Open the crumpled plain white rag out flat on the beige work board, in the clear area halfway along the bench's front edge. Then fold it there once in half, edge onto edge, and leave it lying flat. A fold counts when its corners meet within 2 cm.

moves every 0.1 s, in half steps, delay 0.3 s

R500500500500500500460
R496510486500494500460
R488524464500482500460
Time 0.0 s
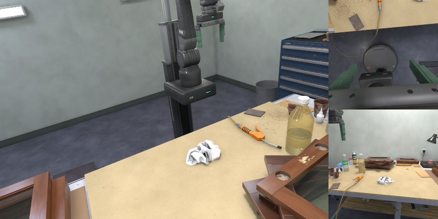C526 R550545507500600500409500458110e531469595

R479542434500468500500
R472558409500458500460
R469568399500454500460
R468570396500452500464
R465568397497450501500
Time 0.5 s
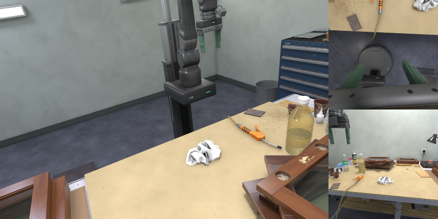C526 R547554494500600501420500439062e535470582

R465568397497450501500
R467568398497450501500
R468568396498450499500
R468568396498452499500
R468568396497452501500
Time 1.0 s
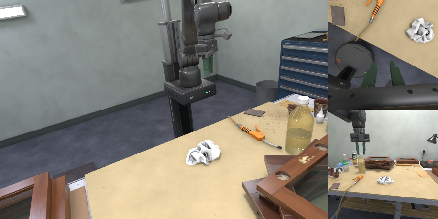C526 R538573465500600501456501410026e539480551

R468566396497450501500
R467566398497450501500
R473558412498458499500
R480542437500470500500
R490520465497482501500
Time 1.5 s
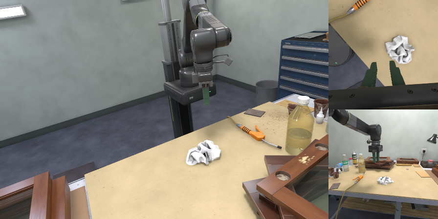C526 R529592437500600500500500400026e537500523

R498506487497492501500
hold
hold
hold
hold
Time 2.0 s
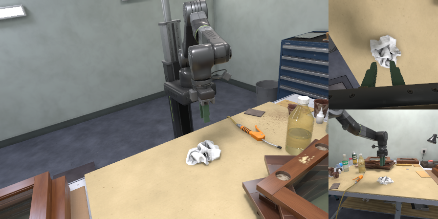C526 R526598427500600500516500401026e536510515

R503496504
hold
R503496504
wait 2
R501502503
R505520496
R507544488
R510570478
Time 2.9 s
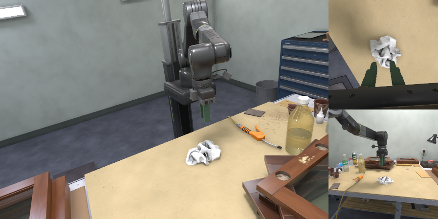C526 R527598427500600500515500401026e536509515

R512584474
R513588477
R510580482
R505566491
R502550496
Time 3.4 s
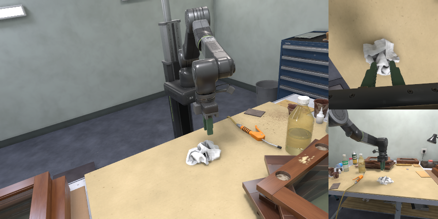C526 R529614422500600500515500401026e538522507

R502534501
R501524503
R501510503
R501502503
hold
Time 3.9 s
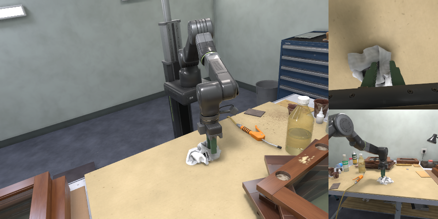C526 R530629420500600500515500401026e539529502

hold
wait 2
R499498515500500500474
R497498526
R498496520
hold
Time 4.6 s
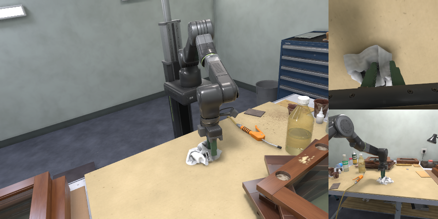C526 R530630420500600500515500401026e538529503

R501498503
hold
hold
hold
hold
